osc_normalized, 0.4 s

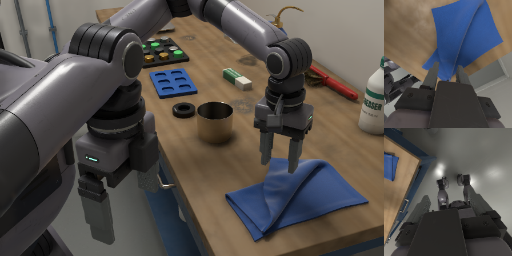R 339 34 1087, 0 0 -100, 0 -100 0, 94. L 456 366 973, 3 -1 -100, 99 -10 3, 44. Camera 604 -294 1464, -38 75 -53, 90 45 -2

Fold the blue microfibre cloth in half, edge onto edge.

[0.000, 0.000, 0.000, 0.000, 0.000, 0.000, -1.00, -0.253, 0.536, -0.009, 0.014, 0.032, 0.357, 0.06]
